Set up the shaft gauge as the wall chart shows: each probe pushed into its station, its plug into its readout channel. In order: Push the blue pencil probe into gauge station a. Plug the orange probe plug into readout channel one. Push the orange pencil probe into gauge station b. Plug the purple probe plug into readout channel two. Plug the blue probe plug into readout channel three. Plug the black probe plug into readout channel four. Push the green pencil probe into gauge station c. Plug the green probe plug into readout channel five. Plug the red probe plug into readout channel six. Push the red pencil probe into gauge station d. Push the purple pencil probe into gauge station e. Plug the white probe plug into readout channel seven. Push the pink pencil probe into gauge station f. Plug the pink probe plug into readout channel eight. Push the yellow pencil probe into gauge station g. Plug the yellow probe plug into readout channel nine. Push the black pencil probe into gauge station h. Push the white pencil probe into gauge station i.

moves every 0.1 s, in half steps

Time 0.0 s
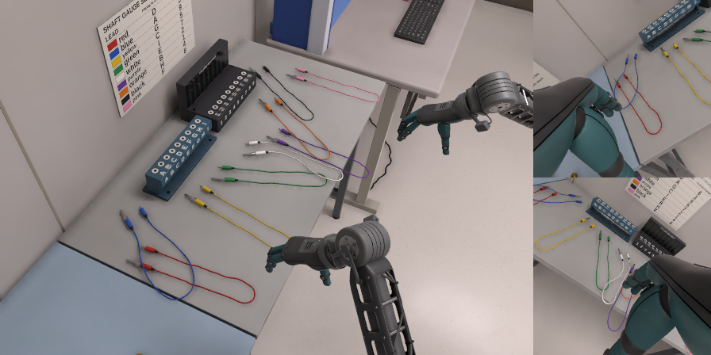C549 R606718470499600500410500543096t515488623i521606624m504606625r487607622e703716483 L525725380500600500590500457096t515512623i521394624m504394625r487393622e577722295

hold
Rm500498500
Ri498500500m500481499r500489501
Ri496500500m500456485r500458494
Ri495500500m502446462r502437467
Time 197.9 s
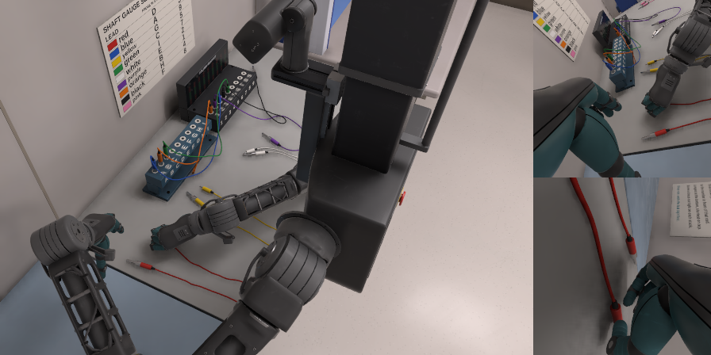C549 R435787441444561556429500429011t518528606i517566607m507544574r490540567e548766488 L421731393500600500491500400096t515512623i521394624m504394625r487393622e463724306

R500512500
R500504500
hold
R500502500t500504501i500496501
hold
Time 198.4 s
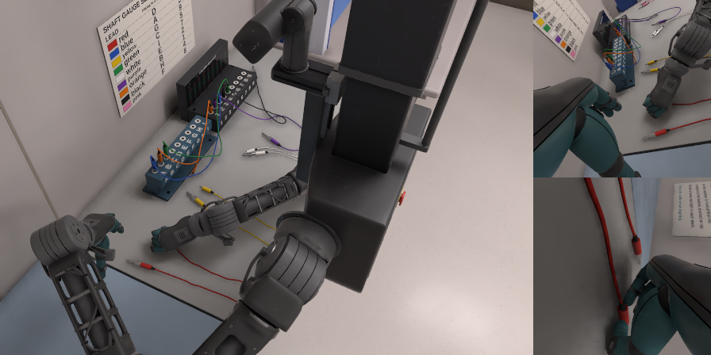C549 R435789441444561556429500429010t517529606i517565608m507544574r490540567e548766488 L421731393500600500491500400096t515512623i521394624m504394625r487393622e463724306

Rt501504500i501495500
Ri501494500
Rt501502500
Rt500502500i500495500
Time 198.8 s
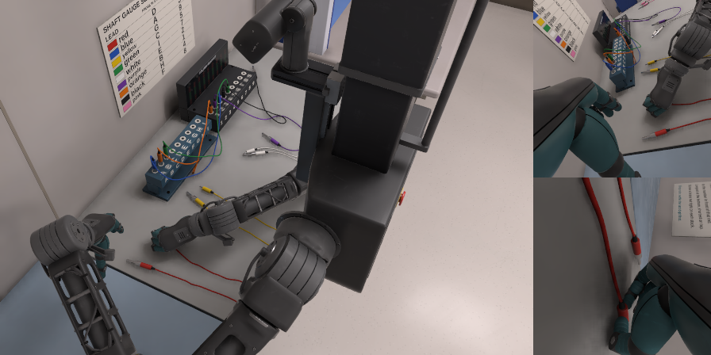C549 R435788441444561556429500429003t517533606i518559608m507544574r490540567e548766488 L420731393500600500491500400096t515512623i521394624m504394625r487393622e463724306

Rt500501500i501494499
Rt501503498i501495497r500500498
Rt501509495i502490494m500500497r500500497
Rt502514492i503487491r500500497
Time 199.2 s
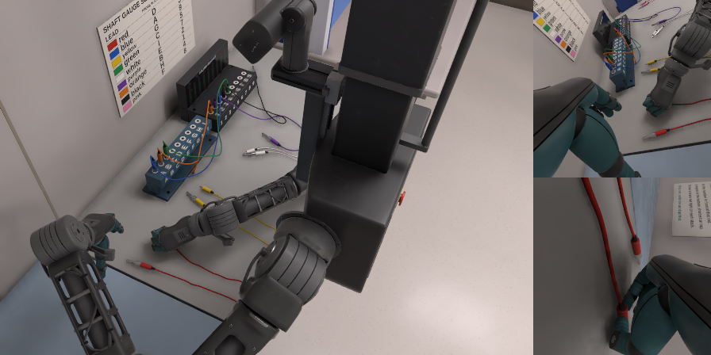C549 R435788441444561556429500429002t517533606i518557608m507544573r490540565e548766488 L420731393500600500491500400096t515512623i521394624m504394625r487393622e463724306

Rm500500497r500500497
Rt502516492i503485491m500500497r500500497
Rm500500497r500500497
R502500501m500500497r500501497
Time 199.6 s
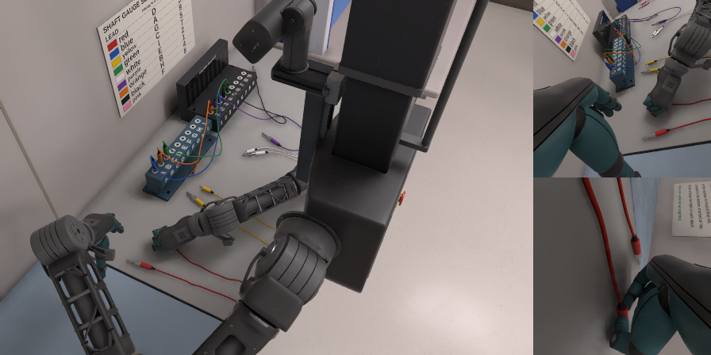C549 R435788441444561556429500429001t518534606i519557608m507544569r490540561e548766488 L421731393500600500491500400096t515512623i521394624m504394625r487393622e463724306

R499490502
R498474506m500500497r500501497
R501452513498502499500t501511494i501488493m500500497
R507438525496502499500t501507496i501492496m500500497r500501498
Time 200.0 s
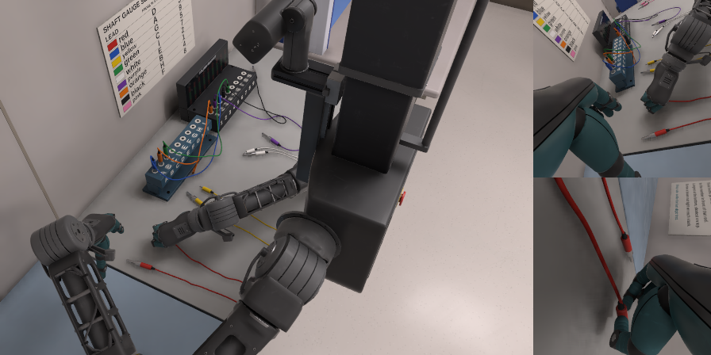C549 R435785442444562556429500430001t518534607i519557608m507544566r490542558e547766489 L421731393500600500491500400096t515512623i521394624m504394625r487393622e463724306

R522432543486508497500m500501498r500501498
R535428559477514497500r500501499
R541428566474516496500
R542428568473516493500t500510495i501491494
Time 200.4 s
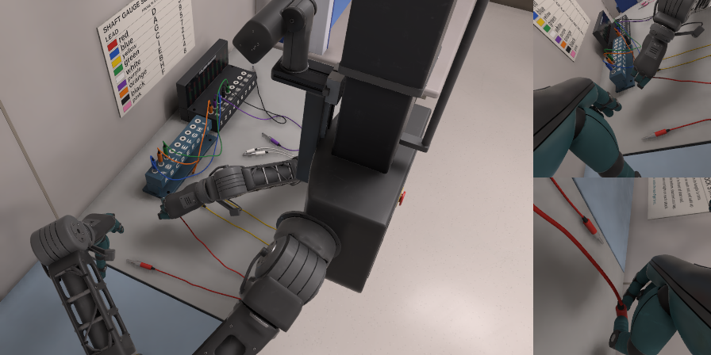C549 R440769452449569551424493435002t518534606i519557608m507545563r490543556e551765495 L421731393500600500491500400096t515512623i521394624m504394625r487393622e463724306

R542430573473516493500t501511494i502489493
R542436577472516495500t501513493i502488493
R544450584472516495500t502514492i502486491
R546464589473518493500t502515491i500485490
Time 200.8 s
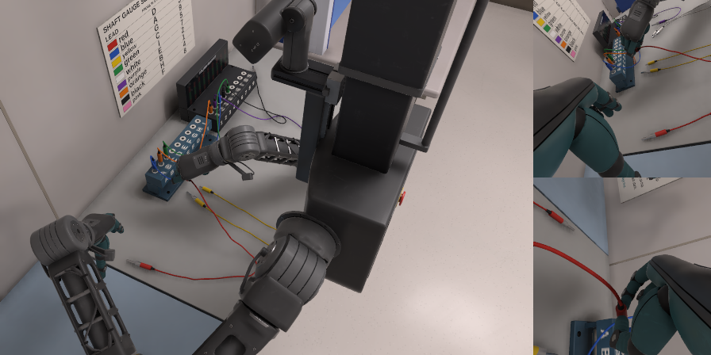C549 R451754470459582539416482449001t517534606i520557608m507545563r490543556e558764502 L421731393500600500491500400096t515512623i521394624m504394625r487393622e463724306

R544476595473518493500
R543486597473516493500
R544490599474516496500t502515491
R544492599474516496500
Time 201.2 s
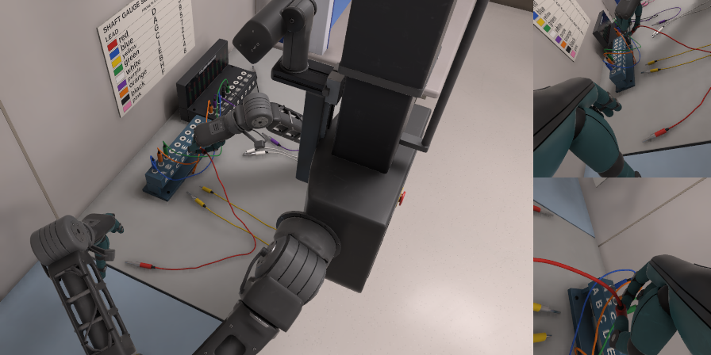C549 R462750491466591525410476464001t518534606i520557608m507545563r490543556e571761510 L421731393500600500491500400096t515512623i521394624m504394625r487393622e463724306

R544494599473516493500
R542494599473516493500e549486511
R542494601473518493500e542490504
R544494599473518493500e533492503
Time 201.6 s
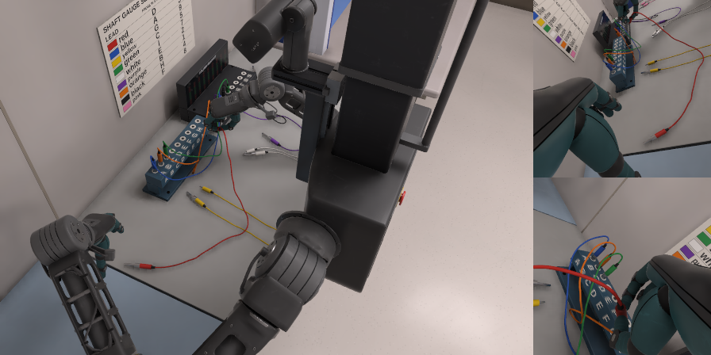C549 R472749512472596508405474481001t518534606i520557608m507545563r490543556e583758513 L421731393500600500491500400096t515512623i521394624m504394625r487393622e463724306

R544494599474516494500
R544494601474516494500
R544494601473516493500
R544494599472516495500
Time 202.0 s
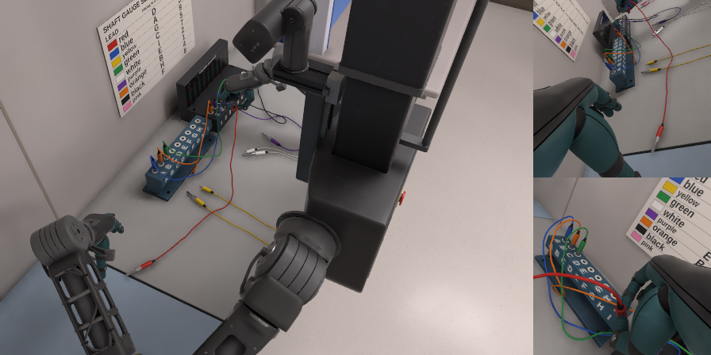C549 R481747531475597494403475496001t518534606i520557608m507545563r490543556e587755515 L421731393500600500491500400096t515512623i521394624m504394625r487393622e463724306

R544494599472516495500
R544496599473516493500e494486521
R542496601474516494500e490484526
R537496603474516494500
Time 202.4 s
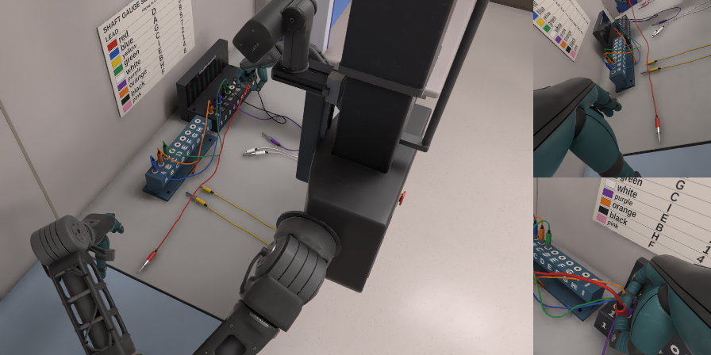C549 R492746555476594474403480515001t518534606i520557608m507545563r490543556e587752519 L421731393500600500491500400096t515512623i521394624m504394625r487393622e463724306

R524496607473516493500
R508498609473518493500
R485510602474518494500
R466524592474516494500
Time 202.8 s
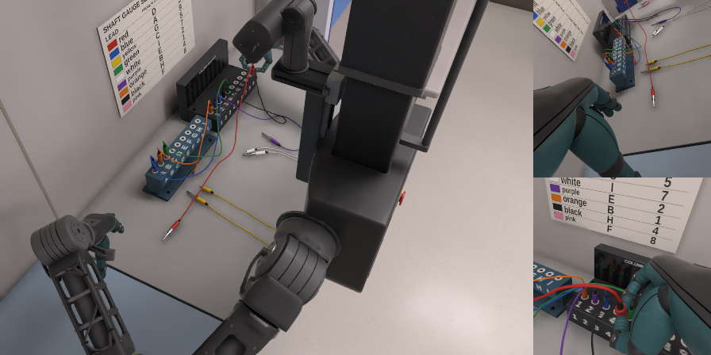C549 R495745575476588459405488529001t518534606i520557608m507545563r490543556e580744530 L421731393500600500491500400096t515512623i521394624m504394625r487393622e463724306

R445546568474516494500
R435564545476516495500
R439574523483512495500
R450570512490508498500
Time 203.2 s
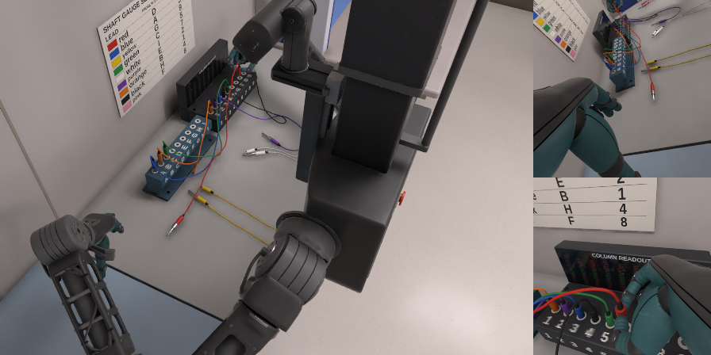C549 R482757589474578444409499541001t518534606i520557608m507545563r490543556e566739535 L420731393500600500491500400096t515512623i521394624m504394625r487393622e463724306

R465558506496504499500
R480542503
R491522501t503514493i502487492
R498508499t502509496i500491495m500501499
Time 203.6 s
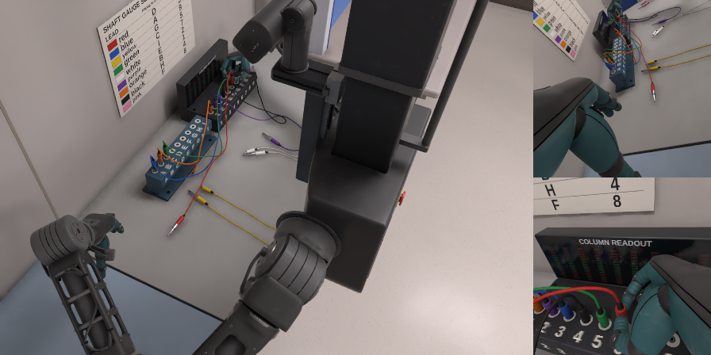C549 R477767589473577442410501543002t518534606i520557608m507545563r490543556e561739534 L421731393500600500491500400096t515512623i521394624m504394625r487393622e463724306

Rt502507496i502493496
Rt501507496
hold
hold
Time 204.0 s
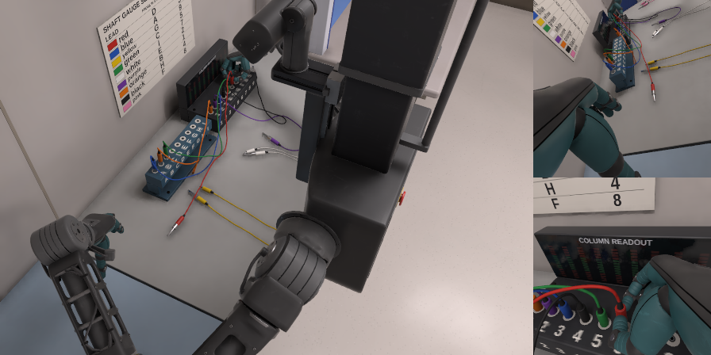C549 R477767589473578443410500543002t519534606i519557608m507546562r490543556e561740534 L421731393500600500491500400096t515512623i521394624m504394625r487393622e463724306

hold
R499502502504500501500
R497502503506500502500
R497502501
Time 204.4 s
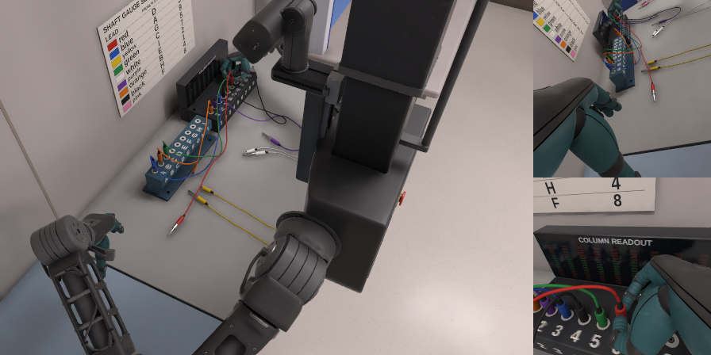C549 R477767590473579445410499543002t519534606i519557608m507546562r490543556e561740534 L421731393500600500491500400096t515512623i521394624m504394625r487393622e463724306

R500502500
R500504500
R500506500
R500506500
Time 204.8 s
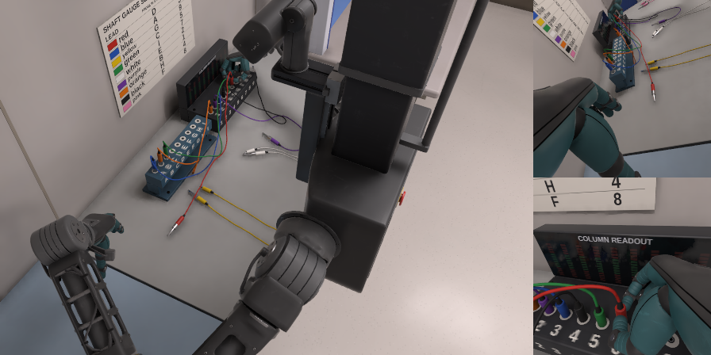C549 R476768590472579445410498543002t519534606i519557608m507546562r490543556e561740534 L421731393500600500491500400096t515512623i521394624m504394625r487393622e463724306

R500506500
R500506500
R500506500
R500508500
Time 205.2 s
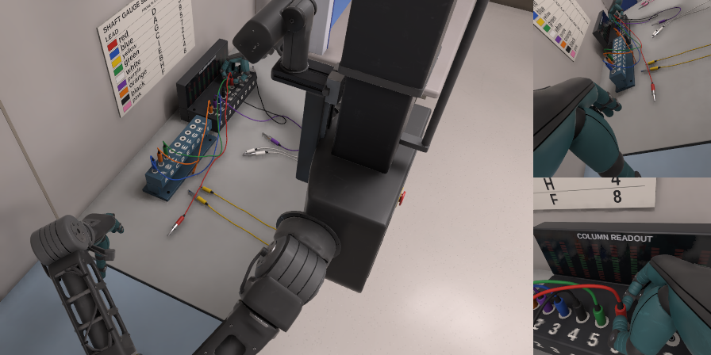C549 R476769590472579445410498543002t519534606i519557608m507546562r490543556e561740533 L421731393500600500491500400096t515512623i521394624m504394625r487393622e463724306

R501510498t500508496
R501512498t500510495i501491495m500499501
R500498500t500511494i502490494
Rt500512494i502489494
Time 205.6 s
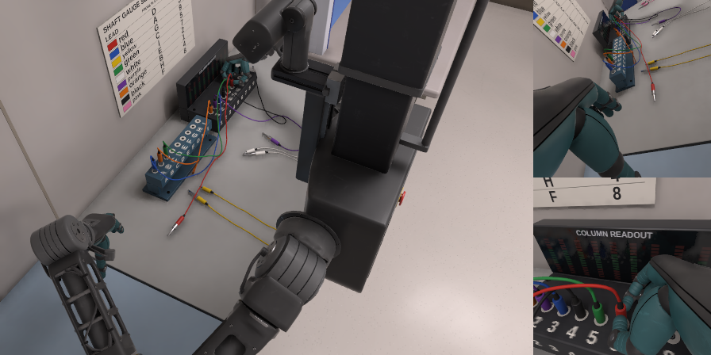C549 R477770590473579445410499543002t519534606i519557608m507545563r490543556e561740533 L421731393500600500491500400096t515512623i521394624m504394625r487393622e463724306

R500496500t500513493i501488493
hold
hold
hold
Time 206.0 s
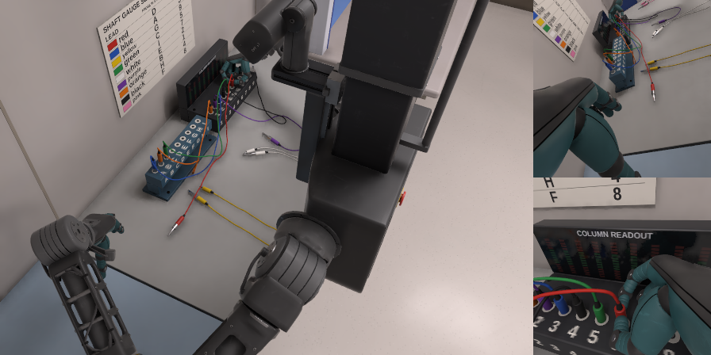C549 R477770590473579445410499543001t518534606i523556608m507545563r490543556e561740533 L421731393500600500491500400096t515512623i521394624m504394625r487393622e463724306

Rt501514493i498487492
R500502500t502516491i499485490
R500508500
R500514500t502514492i500486491
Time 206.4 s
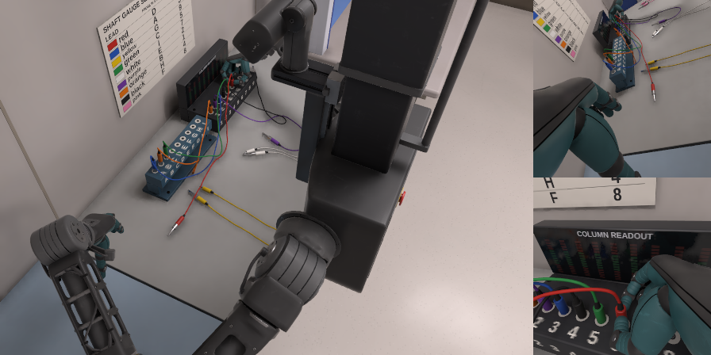C549 R476770590472579445410498543002t518534607i519557609m507545563r490543556e561740533 L420731393500600500491500400096t515512623i521394624m504394625r487393622e463724306

R503516499t502516491i503484490
R503520497t501517490i503484489
R504522495
R502524494
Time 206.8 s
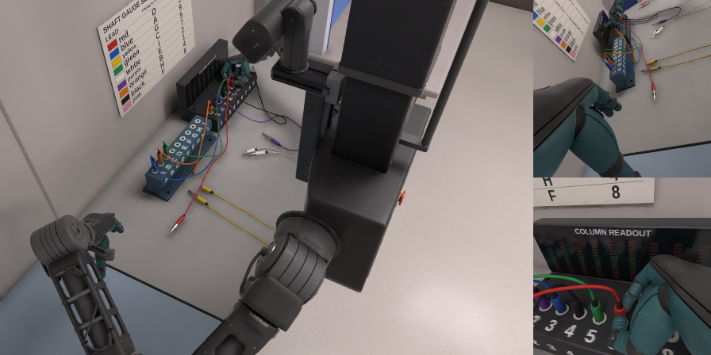C549 R477771590472579445410498543002t520534606i518556608m507545563r490543556e561741533 L420731393500600500491500400096t515512623i521394624m504394625r487393622e463724306

R502526494
hold
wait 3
R503516493t500513494i503488493
Rt500505498i501496498
